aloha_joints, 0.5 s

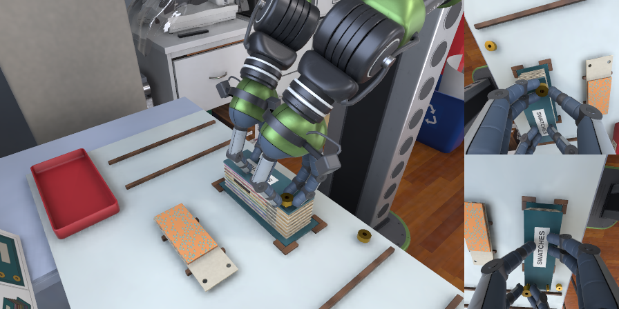R joints -46 15 58 -33 -44 -126, 462 117 94, 0 0 -100, -98 -18 0, 17, tips 0 -17 145, 12 16 146, -12 17 146. L joints 4 -5 84 20 -43 148, 480 220 100, -1 -1 -100, 95 -30 -1, 11, tips 0 18 145, 12 -12 146, -12 -8 146. Torso joints 814. Base. Camera 748 465 446, -46 -66 -60, -81 59 -3
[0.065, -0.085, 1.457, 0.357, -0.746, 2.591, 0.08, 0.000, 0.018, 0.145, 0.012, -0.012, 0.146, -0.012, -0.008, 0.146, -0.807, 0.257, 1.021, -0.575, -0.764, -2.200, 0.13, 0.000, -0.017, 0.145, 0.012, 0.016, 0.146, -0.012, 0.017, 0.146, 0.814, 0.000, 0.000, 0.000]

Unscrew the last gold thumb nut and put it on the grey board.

[0.133, -0.041, 1.410, 0.620, -0.964, 2.047, 0.13, 0.000, 0.021, 0.145, 0.012, -0.015, 0.146, -0.012, -0.012, 0.146, -0.806, 0.260, 1.009, -0.579, -0.758, -2.195, 0.15, 0.000, -0.018, 0.144, 0.012, 0.017, 0.146, -0.012, 0.017, 0.146, 0.814, 0.000, 0.000, 0.000]
